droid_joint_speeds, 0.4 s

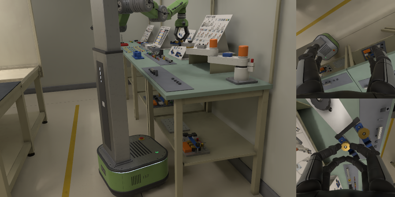R joints -27 -20 76 52 134 133 0, 449 7 1016, 3 8 -100, -93 37 0, 18, tips 18 -17 146, 18 17 146, -18 6 142, -18 -6 142. L joints 100 -18 47 89 105 165 -128, 22 539 992, 0 0 -100, 68 73 0, 126, tips 18 74 147, 18 -74 147, -18 -74 147, -18 74 147. Torso joints 836. Base. Camera -643 -1604 1196, 42 85 -30, 89 -46 -4

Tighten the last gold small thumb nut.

[-0.01, 0.08, -0.20, 0.19, -0.12, 0.06, 0.96, 0.97, 0.000, 0.009, -0.004, 0.000, -0.012, -0.007, 0.000, -0.013, -0.005, 0.000, 0.013, -0.006, 0.00, 0.00, 0.00, 0.00, 0.00, 0.00, 0.00, 0.00, 0.000, 0.000, 0.000, 0.000, 0.000, 0.000, 0.000, 0.000, 0.000, 0.000, 0.000, 0.000, 0.000, 0.000, 0.000, 0.000]
